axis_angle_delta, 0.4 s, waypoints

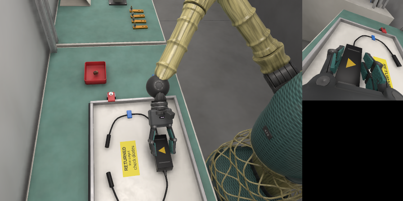R 687 43 48, 2 81 -58, 100 -2 0, 57. Camera 868 400 804, -18 -60 -78, -98 18 9

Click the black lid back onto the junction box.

position: 0.0 0.0 0.0; rotation: -0.60 0.80 -0.01 0.5; gripper: 7.8
